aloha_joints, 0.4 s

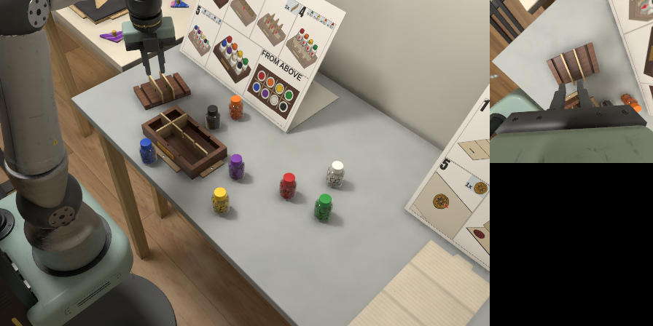R joints 5 6 31 114 -4 62 -32, 406 167 899, 0 -1 -100, 87 -49 0, 22. Torso joints 335. Base. Camera -57 -635 1624, 44 47 -76, 73 -68 1
[0.085, 0.096, 0.549, 1.985, -0.064, 1.079, -0.564, 0.20, 0.335, 0.000, 0.000, 0.000]

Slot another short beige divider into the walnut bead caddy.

[0.076, 0.206, 0.648, 1.954, -0.146, 1.027, -0.695, 0.23, 0.335, 0.000, 0.000, 0.000]
